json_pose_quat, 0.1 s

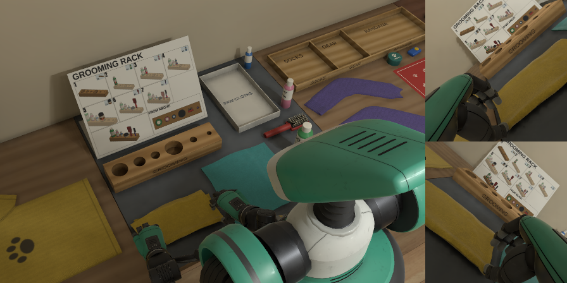R 348 28 54, 34 5 -94, 94 8 34, 30, tips 15 24 124, 21 69 126, 4 69 125, -13 70 122, -28 72 109. L 361 240 53, 34 -5 -94, -92 18 -34, 31, tips 15 -24 124, 21 -70 125, 4 -70 125, -13 -70 122, -27 -72 109. Base. Camera -240 456 1272, 53 -35 -77, -53 -85 3
{"right": {"position": [0.348, 0.028, 0.054], "rotation": [0.109, 0.665, 0.726, 0.135], "gripper": 0.030, "thumb": [0.015, 0.024, 0.124], "index": [0.021, 0.069, 0.126], "middle": [0.004, 0.069, 0.125], "ring": [-0.013, 0.070, 0.122], "little": [-0.028, 0.072, 0.109]}, "left": {"position": [0.361, 0.240, 0.053], "rotation": [0.117, -0.629, 0.758, -0.127], "gripper": 0.031, "thumb": [0.015, -0.024, 0.124], "index": [0.021, -0.070, 0.125], "middle": [0.004, -0.070, 0.125], "ring": [-0.013, -0.070, 0.122], "little": [-0.027, -0.072, 0.109]}, "base": [0.000, 0.000, 0.000]}

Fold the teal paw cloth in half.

{"right": {"position": [0.352, 0.020, 0.076], "rotation": [0.089, 0.668, 0.729, 0.119], "gripper": 0.034, "thumb": [0.015, 0.023, 0.124], "index": [0.021, 0.072, 0.126], "middle": [0.004, 0.072, 0.125], "ring": [-0.013, 0.073, 0.122], "little": [-0.028, 0.075, 0.109]}, "left": {"position": [0.365, 0.230, 0.075], "rotation": [0.098, -0.632, 0.761, -0.109], "gripper": 0.035, "thumb": [0.015, -0.021, 0.124], "index": [0.021, -0.072, 0.125], "middle": [0.004, -0.072, 0.125], "ring": [-0.013, -0.073, 0.122], "little": [-0.027, -0.075, 0.109]}}
